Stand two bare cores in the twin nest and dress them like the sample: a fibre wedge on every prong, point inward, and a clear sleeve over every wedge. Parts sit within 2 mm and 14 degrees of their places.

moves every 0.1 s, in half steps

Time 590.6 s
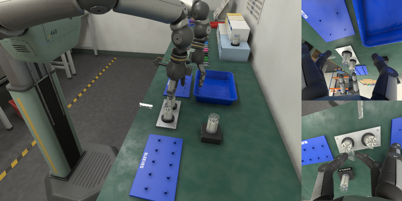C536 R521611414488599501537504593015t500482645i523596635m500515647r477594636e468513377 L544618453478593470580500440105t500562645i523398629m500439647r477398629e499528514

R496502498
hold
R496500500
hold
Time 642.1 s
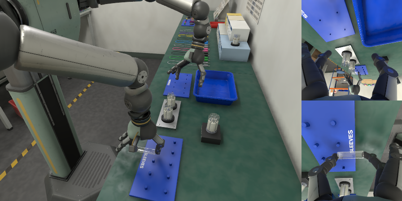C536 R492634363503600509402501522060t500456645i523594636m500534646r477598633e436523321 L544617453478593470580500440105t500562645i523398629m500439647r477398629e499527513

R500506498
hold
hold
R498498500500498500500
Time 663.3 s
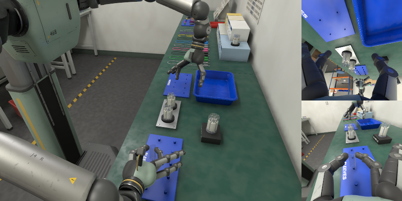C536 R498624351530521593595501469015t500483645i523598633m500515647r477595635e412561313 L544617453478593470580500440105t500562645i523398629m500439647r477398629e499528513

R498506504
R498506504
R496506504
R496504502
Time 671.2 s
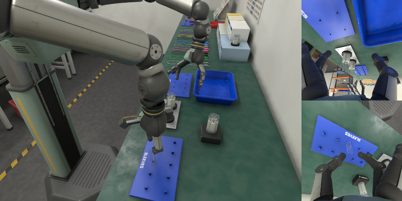C536 R500618354496599511469488594030t500475645i523602629m500523646r477602630e438510326 L544617453478593470580500440105t500562645i523398629m500439647r477398629e499528514

R498498502
hold
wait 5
R498500500
hold
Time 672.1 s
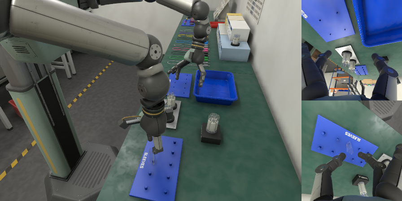C536 R500618354496599511469488594030t500475645i523602629m500523646r477602630e438510326 L544617453478593470580500440105t500562645i523398629m500439647r477398629e499528514

hold
R496498500
hold
R498500500
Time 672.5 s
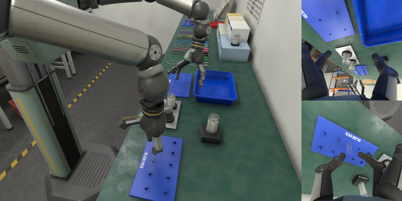C536 R499618354496599511469488594030t500475645i523602629m500523646r477602630e438510326 L544617453478593470580500440105t500562645i523398629m500439647r477398629e499528514

R498508500498500500500
R498516500e510522502
R498518498
R496516498e506524498
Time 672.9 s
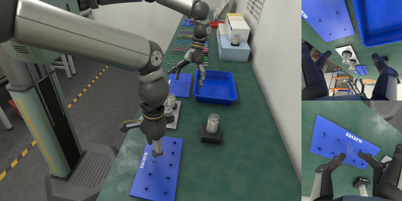C536 R499622354496599510469489594030t500475645i523602629m500523646r477602630e439513325 L544618453478593470580500440105t500562645i523398629m500439647r477398629e499528514

R496514498
R496512498e506522500
R498510502e506524500
R498508502
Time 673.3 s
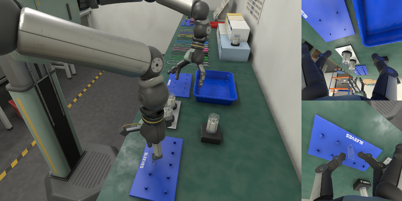C536 R499625354496599510469489594030t500475645i523602629m500523646r477602630e439517324 L544617453478593470580500440105t500562645i523398629m500439647r477398629e499528514

R498504502
hold
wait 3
R500498502
hold
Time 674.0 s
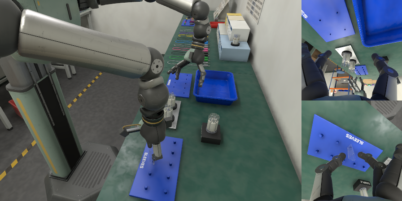C536 R499625354496599510469489594030t500475645i523602629m500523646r477602630e439518324 L544617453478593470580500440105t500562645i523398629m500439647r477398629e499528514

R500500502
R498500502
hold
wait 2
Rt500504500m500497500
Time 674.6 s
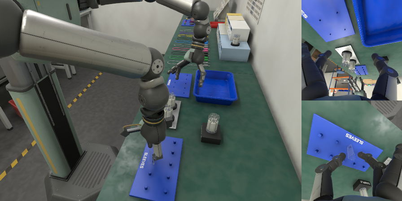C536 R499625354496599510469489594030t500475645i523602629m500523646r477602630e439518324 L544617453478593470580500440105t500562645i523398629m500439647r477398629e499528514

Rt500506500m500495500
hold
Rt500506500m500495500
Rt500506500m500495500
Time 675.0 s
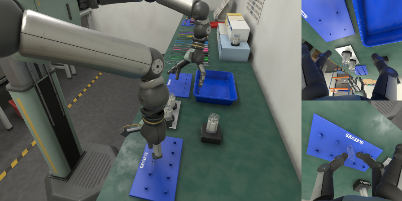C536 R499625354496599510469489594019t500481645i523602629m500518646r477602630e439518324 L544617453478593470580500440105t500562645i523398629m500439647r477398629e499528514

Rt500506500m500495500
Rt500506500m500495500
Rt500502499i500499501m500497499
Ri500496503r500498501
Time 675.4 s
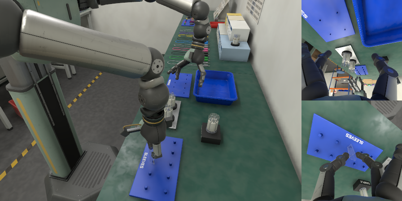C536 R499625354496599510469489594015t500484646i523602630m500517647r477602630e439518324 L544617453478593470580500440105t500562645i523398629m500439647r477398629e499528514

Ri500495504r500497502
Ri500495504r500497502
Ri500497503r500496503
hold
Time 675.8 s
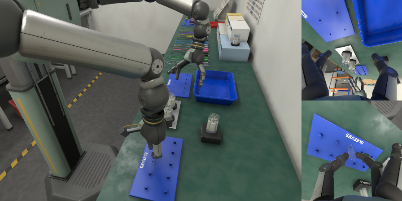C536 R499625354496599510469489594015t500483645i523597634m500516647r477598633e439518324 L544617453478593470580500440105t500562645i523398629m500439647r477398629e499528514

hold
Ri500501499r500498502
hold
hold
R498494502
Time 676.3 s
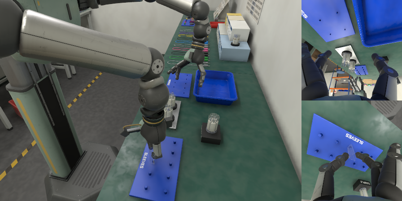C536 R499625354496599510469489594015t500483645i523596635m500516647r477596635e439518324 L544617453478593470580500440105t500562645i523398629m500439647r477398629e499528514

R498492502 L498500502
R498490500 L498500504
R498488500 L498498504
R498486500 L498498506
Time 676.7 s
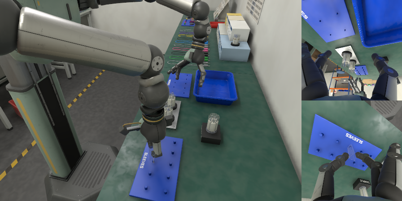C536 R499624354496599510469489594015t500483645i523595635m500516647r477595635e438517324 L545618453478593470580500440105t500562645i523398629m500439647r477398629e499528514

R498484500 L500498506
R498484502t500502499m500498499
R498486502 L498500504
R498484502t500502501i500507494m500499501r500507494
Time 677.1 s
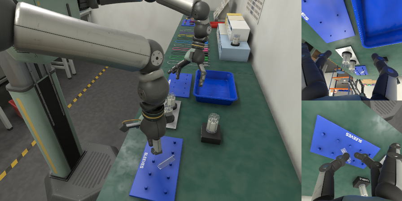C536 R499621354496599510469489594010t500485644i523595635m500514646r477595635e438516324 L545618454478593470580500440105t500562645i523398629m500439647r477398629e499528514

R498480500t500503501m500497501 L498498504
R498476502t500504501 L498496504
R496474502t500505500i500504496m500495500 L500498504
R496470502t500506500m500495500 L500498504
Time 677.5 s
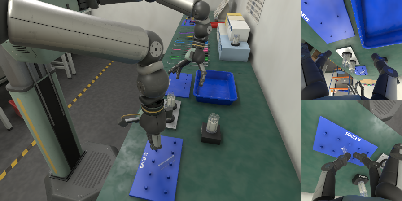C536 R499616354496599510469489594003t500489645i523600632m500510647r477602630e437514323 L546618455478593470580500440105t500562645i523398629m500439647r477398629e499528514

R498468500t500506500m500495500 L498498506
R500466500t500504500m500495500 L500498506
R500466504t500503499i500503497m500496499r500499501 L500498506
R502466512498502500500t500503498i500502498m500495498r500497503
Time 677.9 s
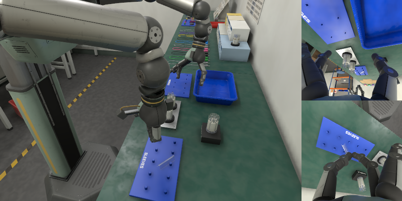C536 R500608354496599510469489595000t500493645i523598633m500507647r477602630e435510323 L546618456478593470580500440105t500562645i523398629m500439647r477398629e499528514

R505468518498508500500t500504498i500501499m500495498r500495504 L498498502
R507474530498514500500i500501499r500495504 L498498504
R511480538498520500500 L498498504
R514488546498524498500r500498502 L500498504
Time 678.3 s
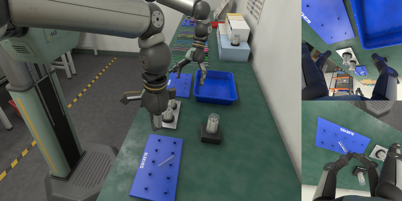C536 R502603361497600509481491598000t500493645i523596635m500507647r477597634e437508326 L546617456478593470580500440105t500562645i523398629m500439647r477398629e499528514

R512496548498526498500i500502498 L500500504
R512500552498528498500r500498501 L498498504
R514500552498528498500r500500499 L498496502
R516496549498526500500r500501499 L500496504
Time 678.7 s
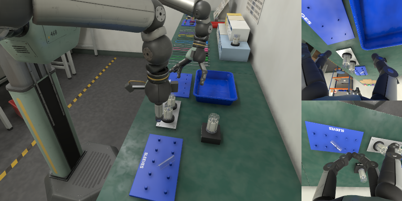C536 R505604372500600507501493600000t500493645i523594637m500507647r477595635e442509330 L547617457478593470580500440105t500562645i523398629m500439647r477398629e499528514

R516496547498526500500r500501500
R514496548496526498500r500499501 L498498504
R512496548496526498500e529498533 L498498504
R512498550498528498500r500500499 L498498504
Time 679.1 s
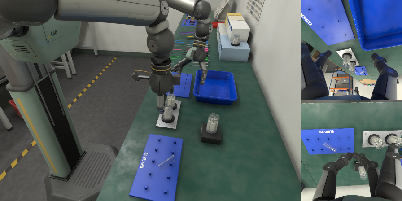C536 R509603382502600505522495598000t500493645i523594637m500507647r477595636e449510336 L547617458478593470580500440105t500562645i523398629m500439647r477398629e499528513

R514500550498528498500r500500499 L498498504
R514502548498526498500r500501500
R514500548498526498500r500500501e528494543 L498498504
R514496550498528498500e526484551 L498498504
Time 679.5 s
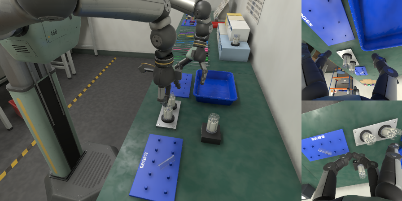C536 R513604393504600502542496591000t500493645i523594637m500507647r477596635e455510344 L548617458478593470580500440105t500562645i523398629m500439647r477398629e499528514

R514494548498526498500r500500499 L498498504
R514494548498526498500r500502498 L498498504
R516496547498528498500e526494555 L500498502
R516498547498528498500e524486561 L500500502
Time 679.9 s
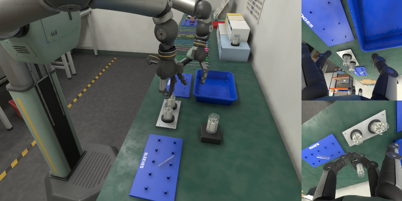C536 R516603403505600499560498580000t500493645i523594637m500507647r477594636e460508355 L548617459478593470580500440105t500562645i523398629m500439647r477398629e499528513

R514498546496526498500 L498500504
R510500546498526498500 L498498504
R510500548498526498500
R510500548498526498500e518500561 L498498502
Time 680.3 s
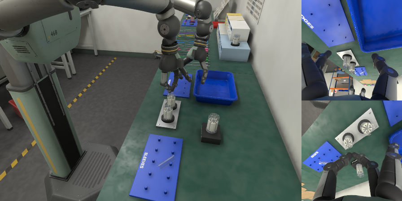C536 R519603413505600496574498567000t500493645i523594637m500507647r477594636e464508366 L549617460478593470580500440105t500562645i523398629m500439647r477398629e499528513

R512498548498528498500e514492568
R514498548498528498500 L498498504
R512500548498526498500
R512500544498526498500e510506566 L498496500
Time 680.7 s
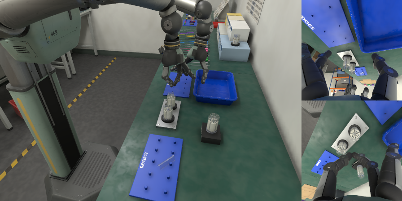C536 R523603424505600493587499550000t500493645i523594637m500507647r477594636e467508380 L549618461478593470580500440105t500562645i523398629m500439647r477398629e499528513

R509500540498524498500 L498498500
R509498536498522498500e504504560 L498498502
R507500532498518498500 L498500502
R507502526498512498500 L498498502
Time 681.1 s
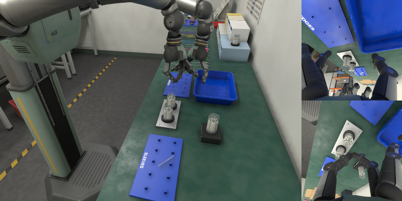C536 R525603432505599491593499536000t500493645i523594637m500507647r477594636e467508392 L550618461478593470580500440105t500562645i523398629m500439647r477398629e499528513

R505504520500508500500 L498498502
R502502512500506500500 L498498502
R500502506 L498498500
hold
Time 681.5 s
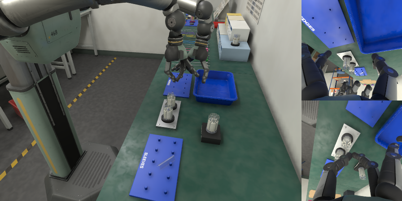C536 R526604434504599490594499533000t500493645i523594637m500507647r477594636e468510397 L550618461478593470580500440105t500562645i523398629m500439647r477398629e499528513

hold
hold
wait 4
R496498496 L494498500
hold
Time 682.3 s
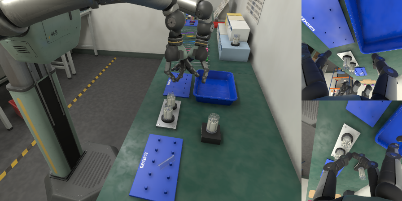C536 R526604434504599490594499533000t500493645i523594637m500507647r477594636e468510397 L550618462478593470580500440105t500562645i523398629m500439647r477398629e499528513

hold
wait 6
R492498486t500501500i500504497m500498499
R487500474500498500500t500485502i500507494m500513501
R487500460500494500500t500470502m500532501
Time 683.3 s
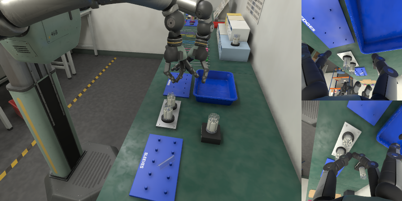C536 R525604432504599490594499533000t500492645i523595636m500508647r477594636e468510393 L550618462478593470580500440105t500562645i523398629m500439647r477398629e499528513

R482500449500494500500t500467500i500507494m500537499r500510492
R482502439502494500500t500469498i500507494
R482506435502492500500m500515498
R482510431500492500500i500503497r500504496e490494440
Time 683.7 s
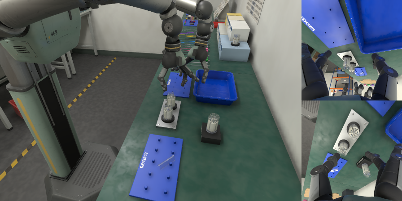C536 R522605419505599491592499539069t500457646i523602630m500544647r477601631e467508379 L550618462478593470580500440105t500562645i523398629m500439647r477398629e499528513

R481510425500492500500
R483510427500492500500r500502498
R483512427500494500500
R481512427500494502500r500503498
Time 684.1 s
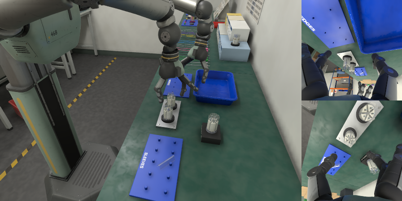C536 R519608403506599491590499544076t500452645i523603629m500546646r477600632e463507365 L550618462478593470580500440105t500562645i523398629m500439647r477398629e499528513

R481510427500492502500r500504496e480496449
R481510427500492500500r500502498
R479514429500492500500
R480518431500492500500
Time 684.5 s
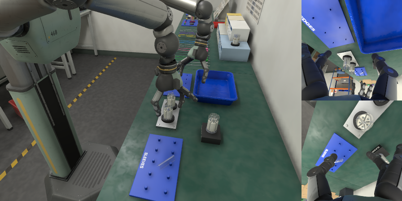C536 R515611388506600492587499549076t500452645i523603629m500546646r477603629e458507353 L550618462478593470580500440105t500562645i523398629m500439647r477398629e499528513

R480518431500492500500
R479516429500492500500e476504457
R481516429500492500500
R486514436500494500500
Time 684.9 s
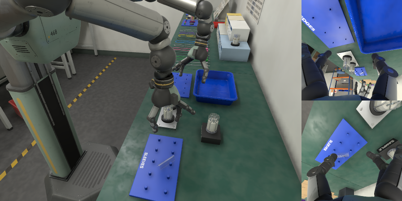C536 R512615374506600492584499554076t500452645i523603629m500546646r477603629e452507342 L550618461478593470580500440105t500562645i523398629m500439647r477398629e499528513

R486518442500494500500
R488520452500496500500e485530469
R487526458500496500500
R487526462500496500500
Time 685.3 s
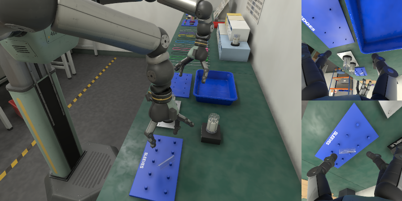C536 R510619362506600493582499557076t500452645i523603629m500546646r477603629e448512335 L550618461478593470580500440105t500562645i523398629m500439647r477398629e499528513

R489526462500496500500e489528480
R493522470e491534482
R495520480 L496498500
R496520486
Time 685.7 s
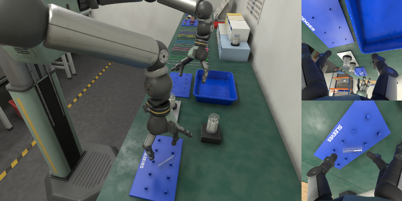C536 R508626355506600493581499559076t500452645i523603629m500546646r477603629e446517331 L550618461478593470580500440105t500562645i523398629m500439647r477398629e499528513

R496520490
R496514492
R498506494
R498502498
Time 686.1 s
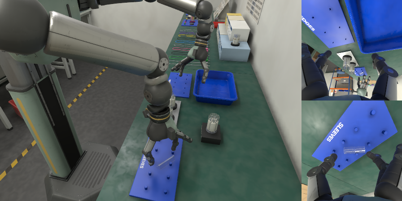C536 R508629352506600493581499559076t500452645i523603629m500546646r477603629e445520330 L550618461478593470580500440105t500562645i523398629m500439647r477398629e499528513

hold
hold
hold
hold
hold
hold
R498498502
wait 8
R504504502
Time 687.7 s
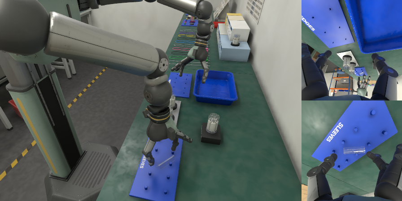C536 R508629353506600493581499559076t500452645i523603629m500546646r477603629e446520330 L550618461478593470580500440105t500562645i523398629m500439647r477398629e499528513

R510510504500500498500
R510512504
R510512502502502498500
R506512502
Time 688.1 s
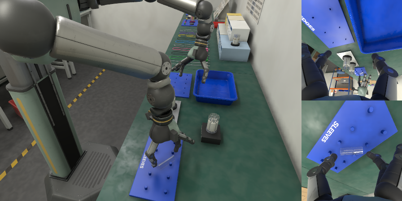C536 R511632353507600494581498558076t500452645i523603629m500546646r477603629e447522331 L550618461478593470580500440105t500562645i523398629m500439647r477398629e499528513

R500514502
R498514502
R498510500
R498508498
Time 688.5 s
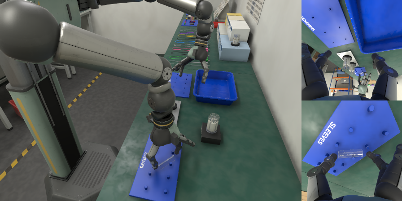C536 R511635353507600494581498558076t500452645i523603629m500546646r477603629e448524332 L550618461478593470580500440105t500562645i523398629m500439647r477398629e499528513

R498508498
R498508500
R498506500
hold
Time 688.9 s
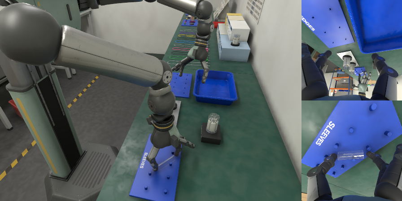C536 R511637353507600494581498558076t500452645i523603629m500546646r477603629e448525332 L550618461478593470580500440105t500562645i523398629m500439647r477398629e499528513

hold
hold
R498500500
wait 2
R498502498
R498502496
hold
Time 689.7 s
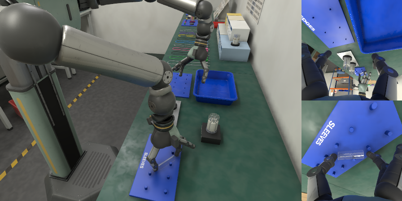C536 R511637353507600494581498558076t500452645i523603629m500546646r477603629e448525332 L550618461478593470580500440105t500562645i523398629m500439647r477398629e499528513

hold
R498502498
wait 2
Rt500503500m500496500
Rt500504500m500495500
Rm500495500
Rt500505500m500495500
